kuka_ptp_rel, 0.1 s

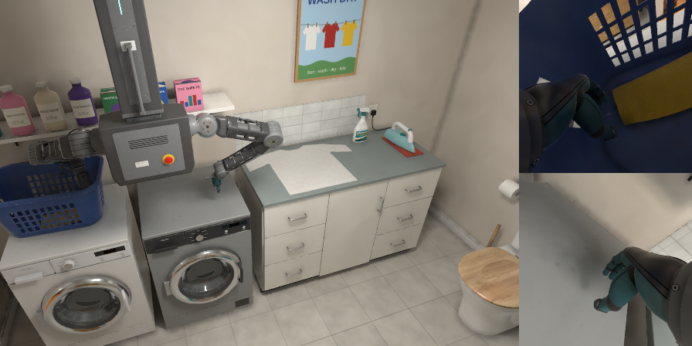R joints -17 77 -49 127 -21 -47 95, 269 -313 947, 1 -1 -100, 100 1 1, 54, tips 15 12 124, 21 81 125, 4 82 125, -13 82 122. L joints 62 49 -97 65 100 -81 -151, 452 401 948, 13 4 -99, 96 26 14, 59, tips 15 -10 124, 21 -84 125, 4 -84 125, -12 -85 122. Torso joints 755. Base. Camera -1373 -22 2166, 78 -26 -56, -33 -95 -1

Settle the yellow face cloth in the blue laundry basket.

R: GRIP(54.8)
L: PTP_REL {A1 -0.73, A2 0.98, A3 -0.04, A4 0.95, A5 -0.25, A6 0.47, A7 -1.13}
L: GRIP(58.0)
